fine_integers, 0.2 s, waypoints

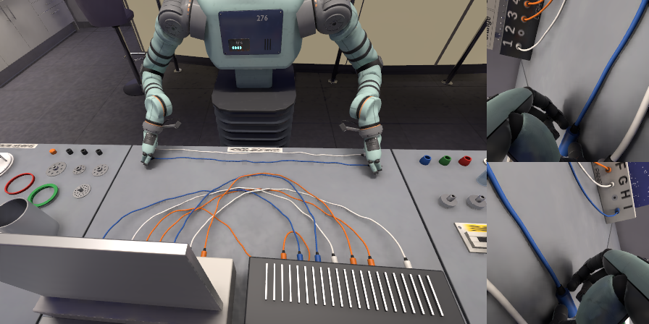R 314 -372 0, 1 -42 -91, 100 1 1, 11, tips 14 23 90, 14 56 91, 6 37 63. L 322 413 0, 2 42 -91, -100 6 0, 10, tips 14 -23 91, 14 -56 91, 6 -36 62. Base. Camera 857 60 634, -65 -10 -75, -8 99 -6
31429,-37182,-21,19703,19835,-4308,1076,1411,2291,9037,1442,5579,9123,554,3676,6263,32249,41259,2,-19183,20275,4278,1028,1435,-2319,9055,1445,-5582,9135,563,-3631,6175,0,0,0

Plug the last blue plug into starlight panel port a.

31442,-37196,-59,19736,19804,-4300,404,1513,2780,9037,1541,5183,9123,554,3678,6230,32245,41190,-72,-19260,20206,4303,306,1436,-2810,9056,1445,-5077,9136,564,-3654,6117,87,14,-2
